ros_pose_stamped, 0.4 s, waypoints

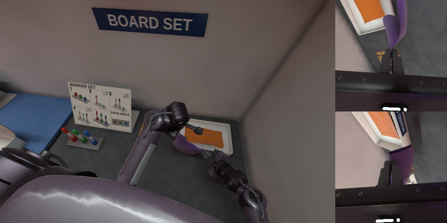R 457 -41 953, 58 59 -56, -76 15 -63, 3. L 451 115 1081, 26 7 -96, -95 19 -25, 2. Base. Camera 124 27 1650, 58 23 -78, 37 -93 0
right_pose: {position: {x: 0.4566, y: -0.0412, z: 0.9535}, orientation: {x: -0.650, y: 0.597, z: -0.016, w: 0.469}}
right_gripper: {position: 0.0026}
left_pose: {position: {x: 0.4511, y: 0.1146, z: 1.0807}, orientation: {x: -0.632, y: 0.763, z: -0.057, w: 0.126}}
left_gripper: {position: 0.0024}
base: {forward: 0.0000, left: 0.0000, turn_left: 0.000}

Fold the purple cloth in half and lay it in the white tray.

right_pose: {position: {x: 0.4864, y: -0.0972, z: 0.9706}, orientation: {x: -0.713, y: 0.605, z: -0.154, w: 0.319}}
right_gripper: {position: 0.0000}
left_pose: {position: {x: 0.4613, y: 0.0896, z: 1.0474}, orientation: {x: -0.697, y: 0.708, z: -0.060, w: 0.100}}
left_gripper: {position: 0.0000}
base: {forward: 0.0000, left: 0.0001, turn_left: 0.000}
